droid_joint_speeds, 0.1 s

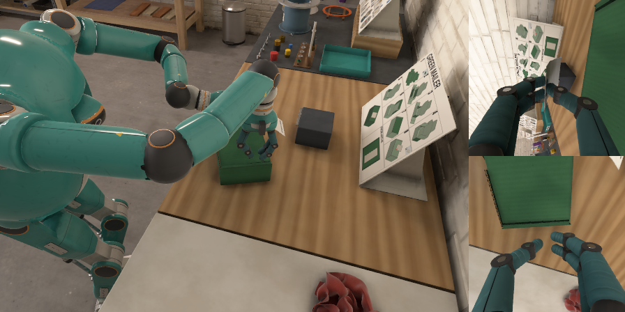R joints 103 47 -69 75 91 -93 52, 584 -133 136, 0 0 -100, 100 -3 0, 12, tips 0 -15 145, 12 14 146, -12 14 147. L joints 80 38 -67 112 -6 -81 84, 613 11 161, 96 -13 -26, -26 3 -97, 0, tips 0 6 143, 12 -7 145, -12 -7 145. Torso joints 433. Base. Camera 423 -755 742, 12 71 -70, 99 -15 1

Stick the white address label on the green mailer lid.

[0.01, 0.00, 0.00, 0.00, 0.00, 0.00, 0.00, 0.91, 0.000, 0.000, 0.000, 0.000, 0.000, 0.000, 0.000, 0.000, 0.000, 0.08, -0.30, -0.19, 0.12, -0.13, -0.65, 0.14, 1.00, 0.000, 0.000, 0.000, 0.000, 0.000, 0.000, 0.000, 0.000, 0.000, -0.002, 0.000, 0.000, 0.00]
